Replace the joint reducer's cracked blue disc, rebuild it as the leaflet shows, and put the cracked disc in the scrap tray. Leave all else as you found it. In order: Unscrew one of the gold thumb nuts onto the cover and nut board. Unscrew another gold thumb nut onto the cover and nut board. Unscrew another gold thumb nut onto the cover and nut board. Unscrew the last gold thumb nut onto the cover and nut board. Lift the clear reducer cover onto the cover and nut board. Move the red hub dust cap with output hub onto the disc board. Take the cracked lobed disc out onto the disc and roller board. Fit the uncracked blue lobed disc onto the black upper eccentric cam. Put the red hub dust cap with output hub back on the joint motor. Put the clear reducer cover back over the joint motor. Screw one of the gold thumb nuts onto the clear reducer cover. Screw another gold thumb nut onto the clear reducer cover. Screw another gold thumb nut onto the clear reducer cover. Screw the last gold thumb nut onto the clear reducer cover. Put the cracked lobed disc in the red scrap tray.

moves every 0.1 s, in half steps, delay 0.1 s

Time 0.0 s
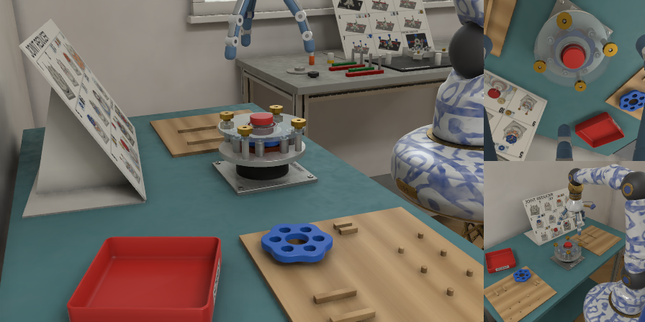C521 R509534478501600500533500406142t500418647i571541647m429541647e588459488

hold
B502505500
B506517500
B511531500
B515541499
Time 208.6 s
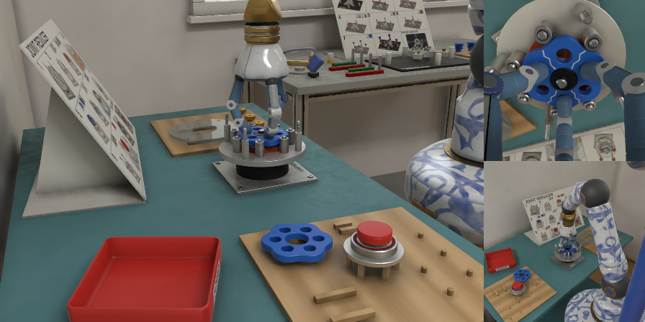C521 R508569469500600500435500424038t500473646i524513647m477513647e577464455

hold
hold
Rt500510497i487493495m513492495
Rt500521491i474485486m526485485
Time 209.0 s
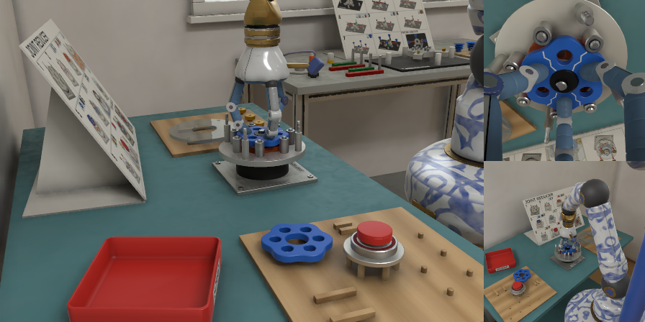C521 R508570469500600500435499424038t500473646i523513646m477513647e576464455

Rt500529485i466480476m535480475
Rt500526486i468481478m533481477
R500504500t500518491i472484482m529484482
Rt500519490i471484481m529483481
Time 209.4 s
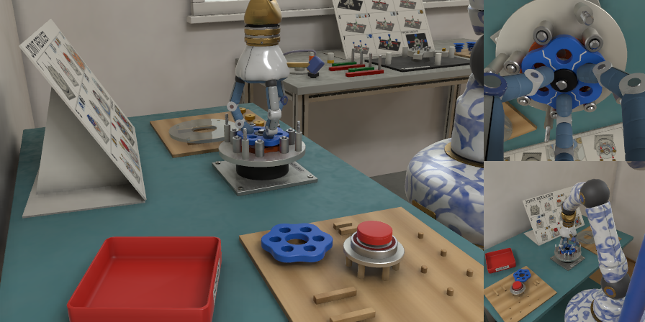C521 R508569469500600500435500424029t500479644i520511645m480511645e576464455

R500500500t500520490i470483480m530483480
R500494500t500521489i469483479m531482479
R500488500t500522488i469482478m532482477
R501484502t500517492i474486484m526486484
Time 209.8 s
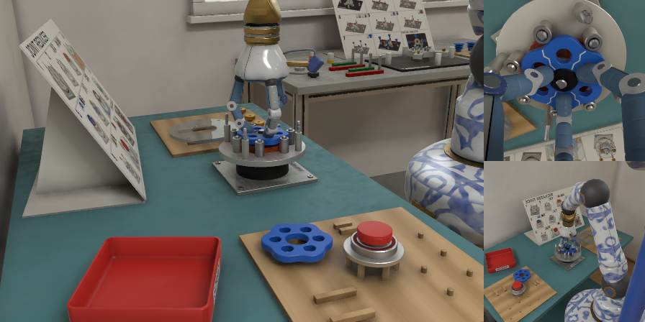C521 R508569469500600500435500424029t500479644i520511645m480511645e576464455

R500480500t500515493i477487487m524487486
R500478500
R500480500
hold
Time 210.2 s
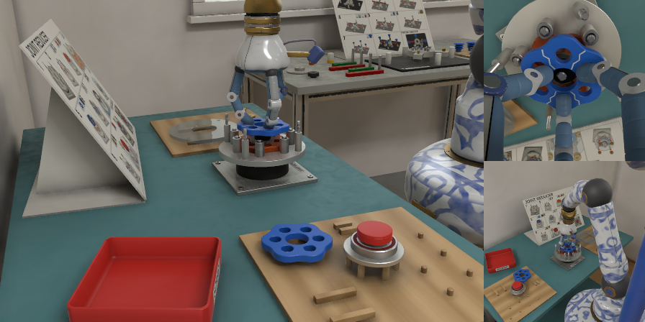C521 R508565469500600500435500424029t500478644i520511645m480511645e578463456

hold
hold
R501478494
R504458483500498500500
R511450449500496500500
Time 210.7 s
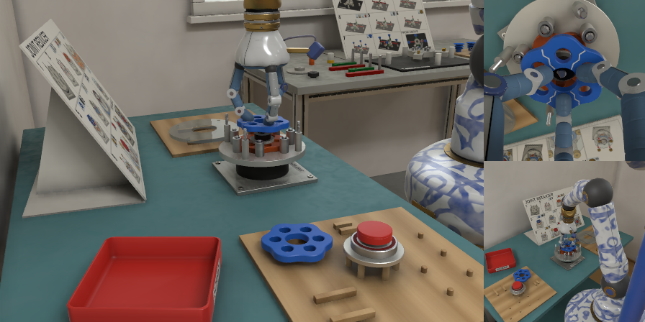C521 R508562469500600500435500424029t500478645i520511645m480511645e580462457

R514456412
R517474384500496500500t500517492i475487485m525487485
R519492371499494498500t500520490i472485482m528485482
R521504370499494498500t500522488i469484479m531483479
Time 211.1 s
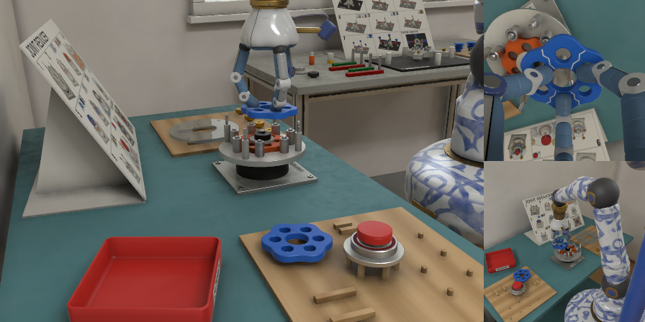C521 R511554452499600500437500422029t500478645i520510645m480510645e587460456

R522510369t500523487i468483477m532482477
R522516371498496501500
R521520370497494499500e491514447
R520522372497494499500
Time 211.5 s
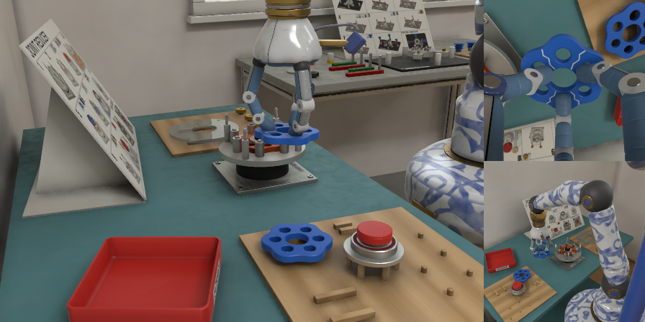C521 R516556424499600501440500420029t500478645i520510645m480510645e587461449

R520524372498494501500
R520524372
R520524372497496499500
R518526374497494499500
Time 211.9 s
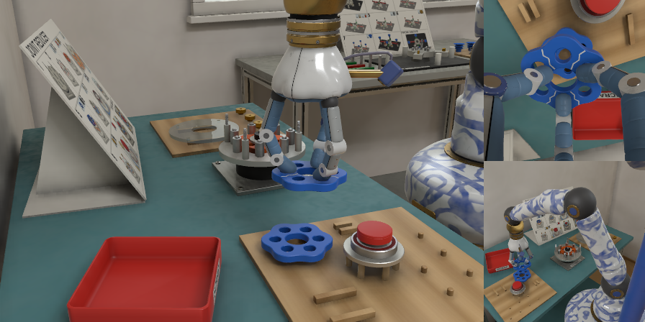C521 R520561396499600501443500418029t500478645i520510645m480510645e584466435

R519532378497494499500
R516554401498494501500
R510574428
R503574463498498501500
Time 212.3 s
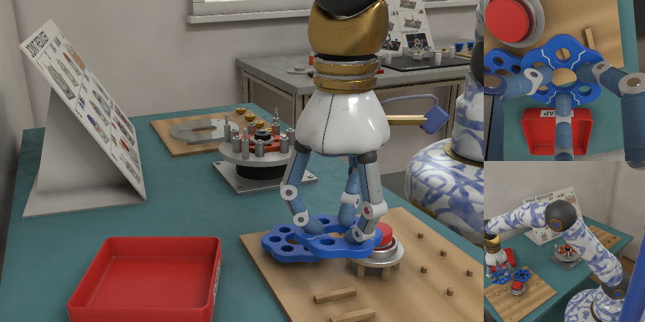C521 R524569371500600501446501416029t500478645i520510645m480510645e580475421

R500562488
R500544500497498499500
R498528501
R498512501t500521489i470484480m530484480
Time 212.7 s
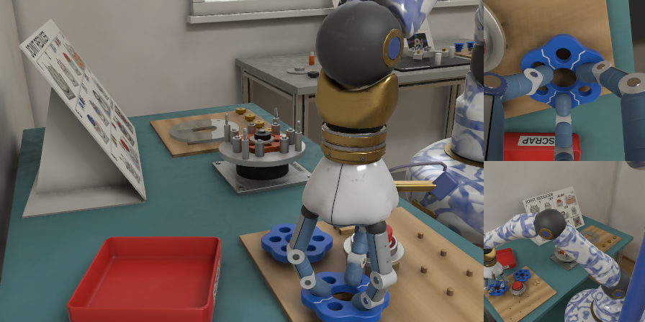C521 R525582366500600501447501415029t500478645i520510645m480510645e577481415

Rt500516492i475486485m525486484
Rt500519491i472484482m528484482
Rt500521489i469483479m531483479
Rt500522488i468482477m532482477
Rt500516493i475486485m525486485
R498504501t500504499i490495496m510495496
R498502501t500495502i502502500m498502500
Rt500493503i504503501m496503501
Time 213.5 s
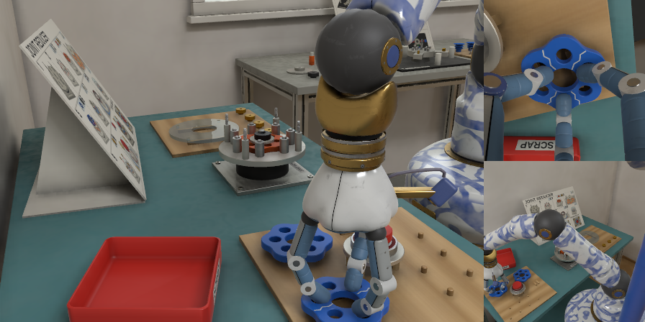C521 R525583366500600500448500415029t500479644i520511646m480511646e577482415

R498500501t500492503i505503501m496504501e508500498
R498496501t500492503i504503501m497503501
R498490501i501501501m499501501
R498484504t500499500
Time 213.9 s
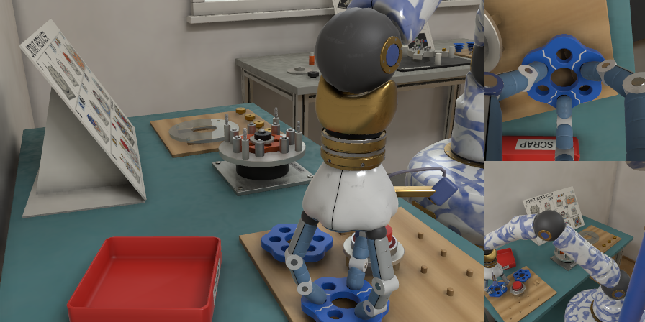C521 R525582366500600500448500415041t500471647i525514646m476514647e578482415

Rt500502499
hold
Rm501499499
Rt500501500
R500496500
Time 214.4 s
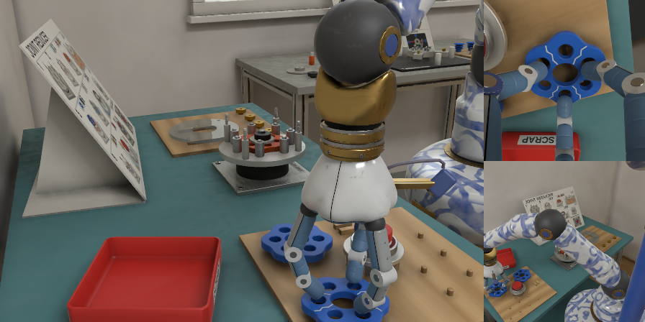C521 R525581366500600500448500415040t500472647i524514647m476514647e578481415

R500478500
R497456507
R492440536
R481436568
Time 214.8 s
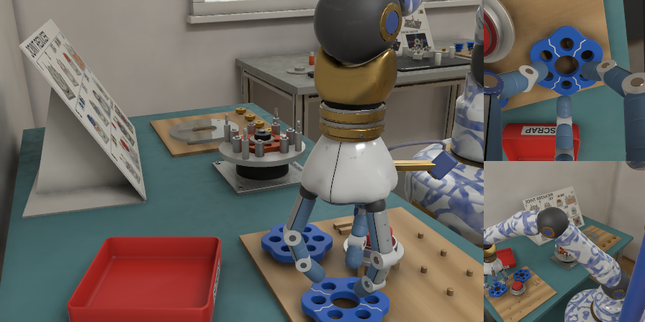C521 R524574368500600500448500415039t500472647i524514647m477513646e579479417

R473458597
R469488613
R470516608
R475534586503500501500
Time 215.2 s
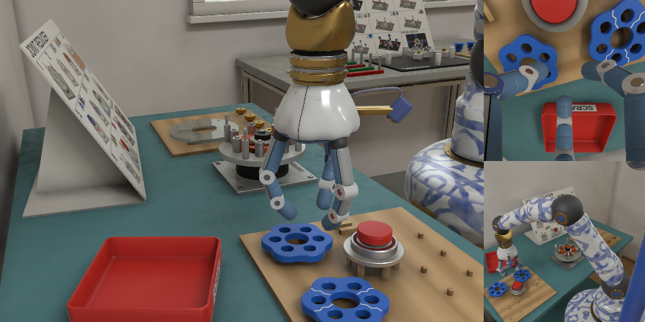C521 R519568389500600499448499415039t500472647i524514647m477513646e580471429

R487542551
R495538519
R499524503
hold
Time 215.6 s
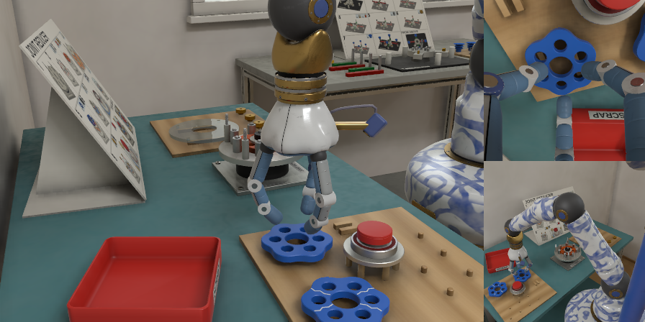C521 R516576398500600500448500415039t500472647i524514647m477513646e577471432

hold
hold
R500512504500498500500
R500524507
R500526504500498500500
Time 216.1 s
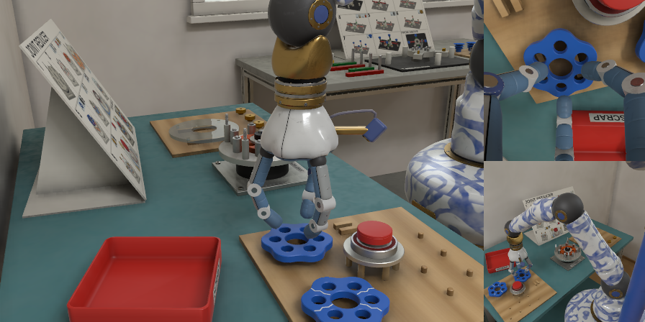C521 R516577398500600500448500414039t500472647i524514647m477513646e577471431

R501522502
R500518500
R500516500
R502510499
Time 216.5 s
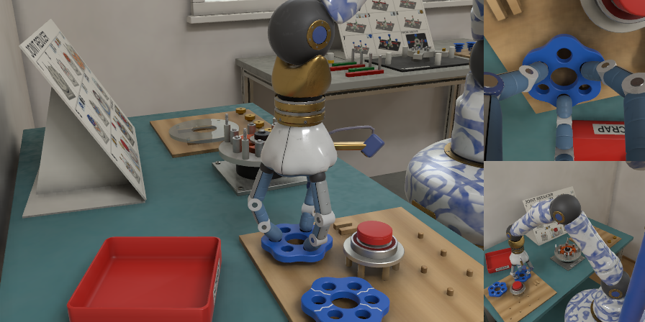C521 R516582399500600500449500414039t500472647i524514647m477513646e575473430

hold
Ri501500500
hold
Rt500504499i494496498m505497499
Rt500516494i480488491m519489491
Rt500526487i469482480m531482481
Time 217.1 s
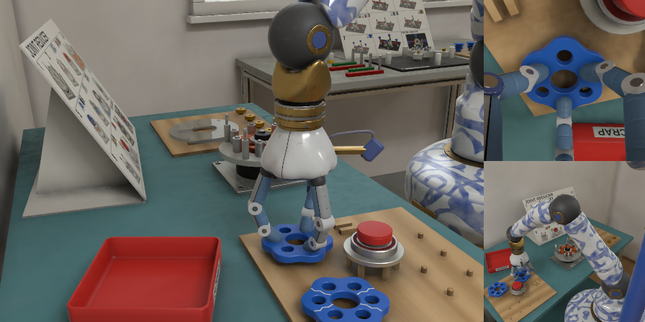C521 R516583399500600500449500414036t500474646i522513646m477513646e575473430

Rt500529485i466480476m534481477
Rt500523488i471483481m529484482
R500504500t500519490m529484481
R500502500t500520490i470482480
R501498502t500521489i470482479m531483479
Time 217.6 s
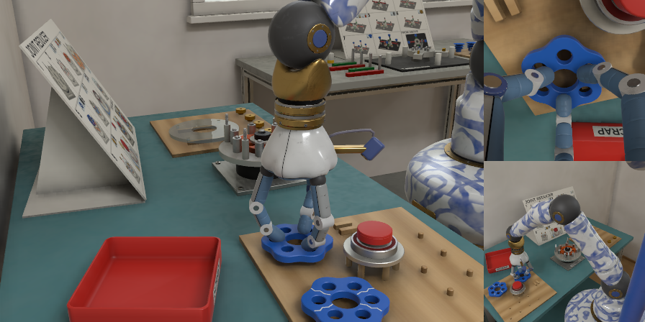C521 R516583399500600501449500414029t500480644i520512645m479511645e575473430

R501492502i469482478
R500486500t500523488i468481477m532483478
R500480500
R500478500
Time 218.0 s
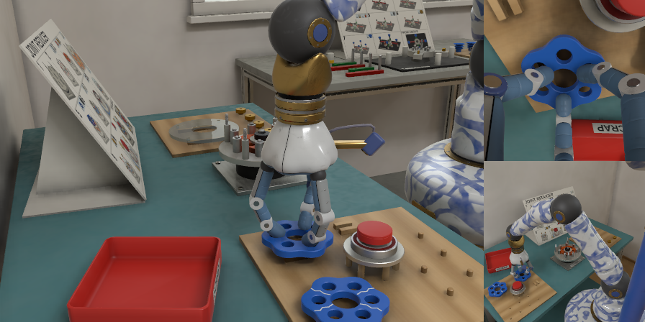C521 R516581399500600500449500414029t500479644i520511646m479511645e575472430

R500478500t500518491i473485483m527486484
R500486500t500515493i477487486m523488487
hold
hold
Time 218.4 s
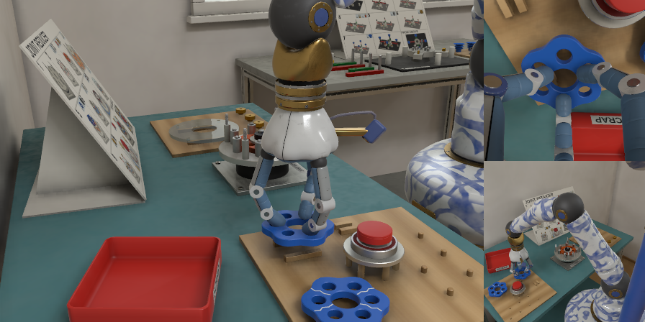C521 R516577399500600500449500414029t500479644i520511645m479511645e577471432

R498486515
R496470535500504500500
R493452565500506500500e522474536
R491440588500508500500e527470547
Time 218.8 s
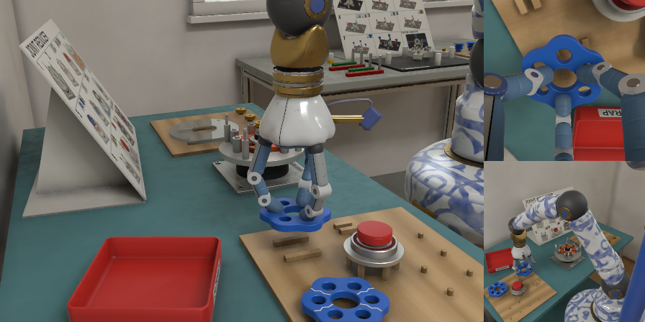C521 R516573404500600500448500415029t500479645i520511645m479511645e578469434

R488434602500508500500t500517492i475486485m525487485
R487434609502508499500t500520490i472484482m528485482
R488440613502508499500t500522488i469482478m531484479
R486450619502508499500t500524486i468482476m532483477
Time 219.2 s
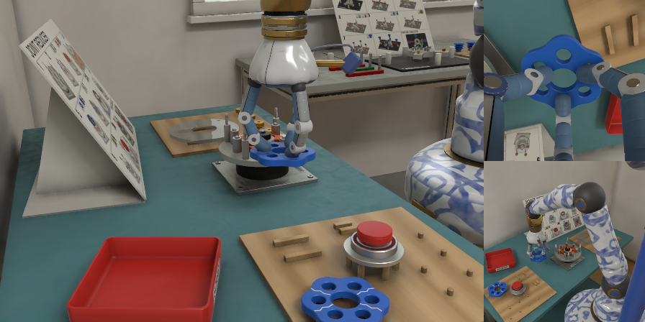C521 R513559426499600500443499418029t500479645i520511645m479510645e584463446

R487466623502508499500
R485480629502508499500t500524487i468482477
R487492628502508499500
R486504619502508499500
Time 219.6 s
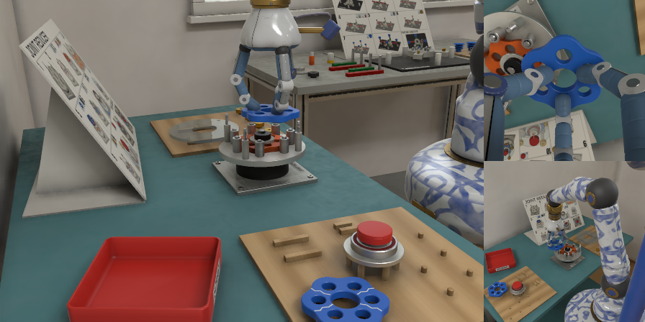C521 R510553452500600499438499421029t500479645i520511645m479510645e586460455

R491526588502506499500
R493546554503504501500
R498548523
R500538507
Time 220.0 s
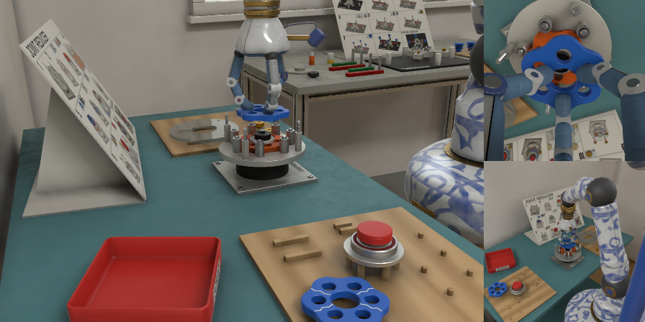C521 R508560469500600500435500424029t500479645i519511645m479510645e581461458

R501522502
hold
hold
hold
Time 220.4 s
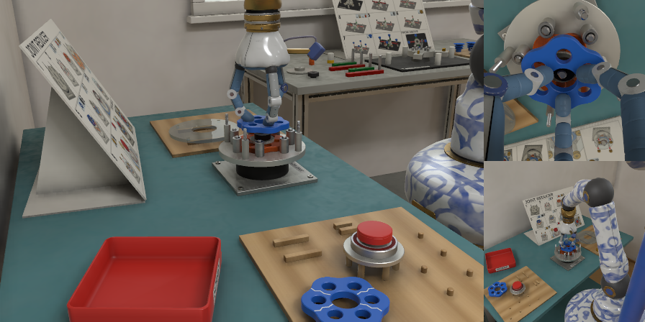C521 R508564469500600500435500424029t500479645i520511645m479510645e579462457

R499508498
R499516498
R497520499
R499518498
R500516500
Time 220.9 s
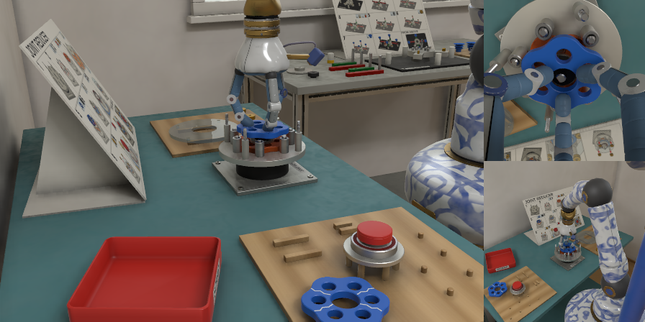C521 R508567469500600501435500424029t500479645i519511645m479510645e578463457

R500512500
R502508499
hold
hold
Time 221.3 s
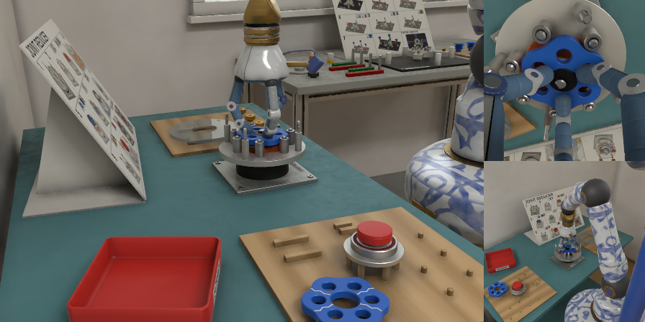C521 R508569469500600501435500424029t500479645i519511645m479510645e576464456

hold
R500502500t500521489i471483480m530484481
R500500500t500511495i483490491m518491491
Rt500499500i498499499m503500499
R500498500t500494502i504503501m497503501
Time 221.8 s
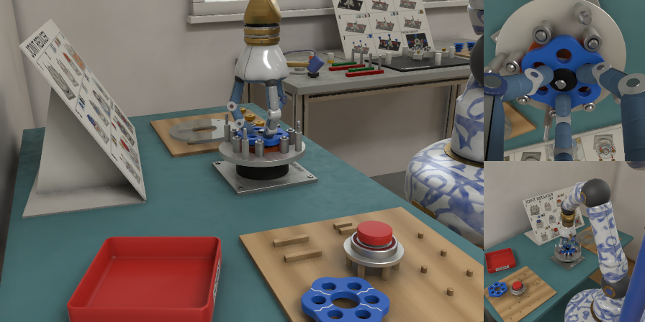C521 R508569469500600501435500424029t500479645i520511645m479510645e576464456

R500496500t500493502i505503501m497504501
R500494500t500492502i505503501m496504501
R500488500t500496501i502501501m498502501
R500482500t500500501
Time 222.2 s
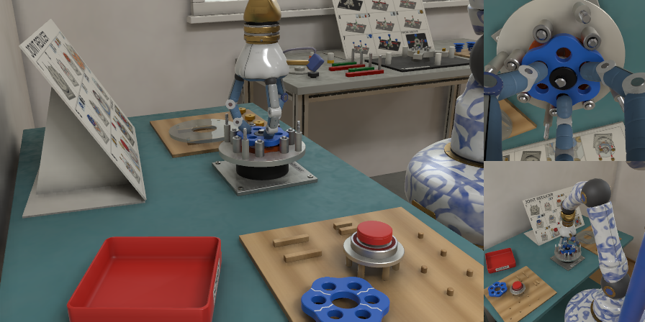C521 R508568469500600501435500424040t500471647i524514646m476514646e577463456

R500478500t500502500
R500474500
R500476500m501499500
R500480500
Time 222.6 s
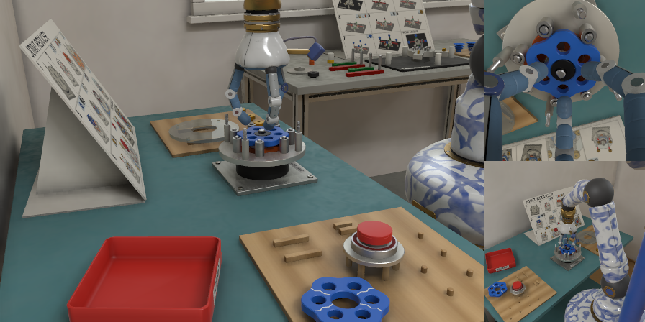C521 R508563469500600500435500424040t500472647i524514647m476514647e579462457

R500488500
hold
hold
hold
R504482491t500495500i504502500m495503500
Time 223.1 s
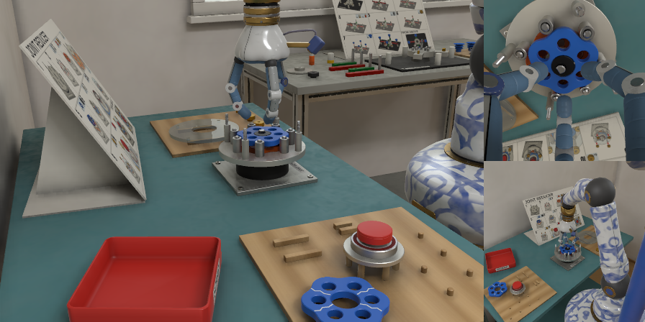C521 R508561469500600501435500424039t500473647i524514647m476514647e580462458

R510466475t500492500i507504500m492504500
R523468439m493504500
R534480404t500496500
R542490382
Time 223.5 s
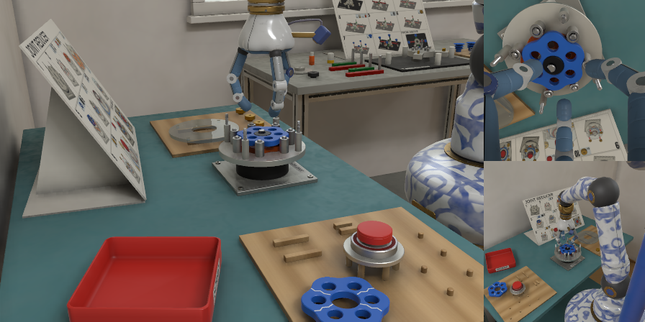C521 R510556462500600501435500424052t500466647i529517647m470517647e585460458

R544498377497500499500
R545506376
R545512376
R545518376
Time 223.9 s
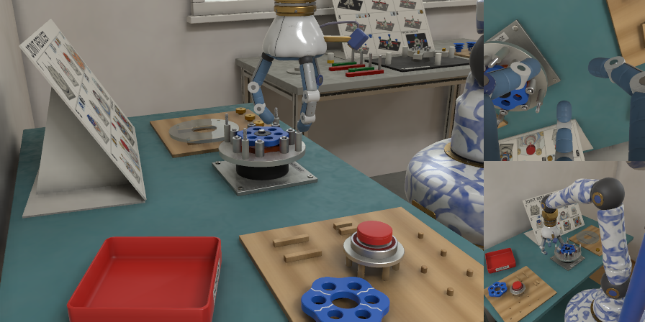C521 R520555437499600501435500424056t500464647i531518647m469518647e592459456

R545522378499502498500e500508458
R545524378e498510452
R543526379e495512449
R541526388497500499500e493514450
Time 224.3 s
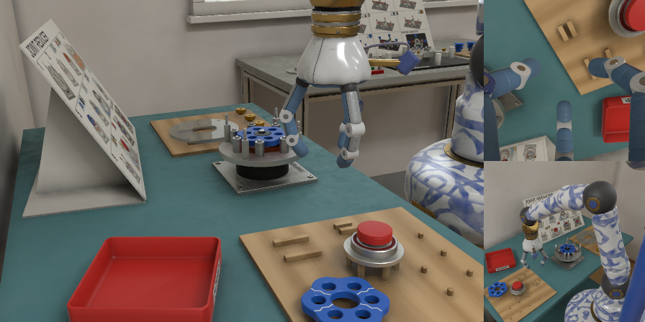C521 R530560410500600501434501424056t500464647i531518647m469518647e592460448

R535526401e494516452
R525526430
R514526458
R506516482
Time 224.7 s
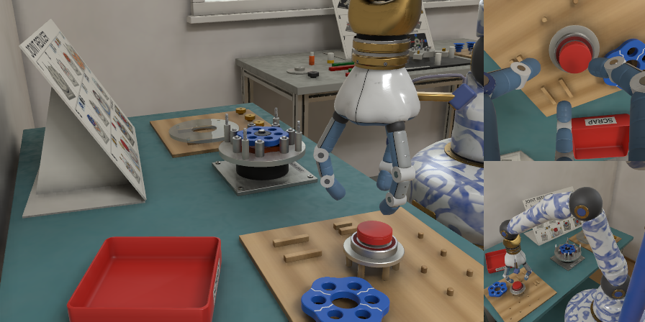C521 R537565390500600501434501425056t500464647i531518647m469518647e590464437

hold
hold
hold
R500500500
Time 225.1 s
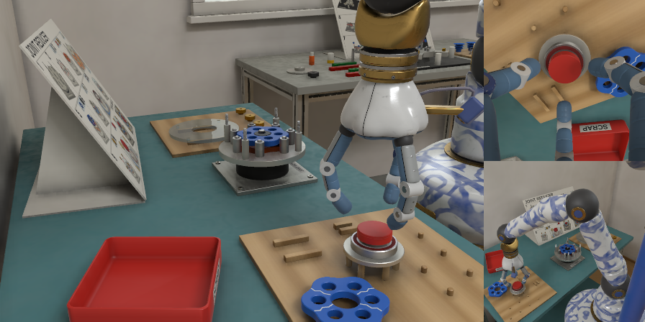C521 R538568388500600500434500425056t500464647i531518647m469518647e590464436

hold
R500506500
R500520500
R500528500
R500526500
